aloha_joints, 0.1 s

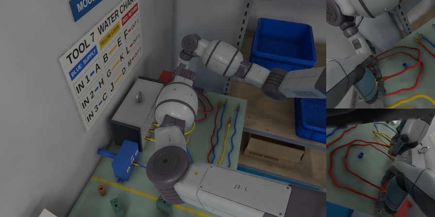R joints 32 37 -3 77 58 -91 -95, 671 -515 81, 22 -29 -93, 8 96 -28, 12, tips 24 35 133, 26 81 135, 9 54 93. L joints 73 -2 -89 75 51 -54 6, 620 -353 117, 17 13 -98, -31 95 7, 1, tips 27 -42 134, 30 -71 135, 9 -56 79. Torso joints 570. Base. Camera 340 441 961, 28 -62 -73, -92 -40 0
[1.267, -0.042, -1.545, 1.301, 0.895, -0.949, 0.111, 0.00, 0.027, -0.042, 0.134, 0.030, -0.071, 0.135, 0.009, -0.056, 0.079, 0.562, 0.651, -0.060, 1.336, 1.004, -1.593, -1.653, 0.10, 0.024, 0.035, 0.133, 0.026, 0.081, 0.135, 0.009, 0.054, 0.093, 0.570, 0.000, 0.000, 0.000]

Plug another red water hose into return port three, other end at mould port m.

[1.263, -0.051, -1.533, 1.233, 1.028, -0.917, -0.058, 0.00, 0.029, -0.055, 0.129, 0.030, -0.056, 0.126, 0.009, -0.056, 0.078, 0.476, 0.651, 0.004, 1.447, 0.976, -1.524, -1.543, 0.10, 0.024, 0.035, 0.133, 0.026, 0.082, 0.135, 0.009, 0.054, 0.093, 0.570, 0.000, 0.000, 0.000]
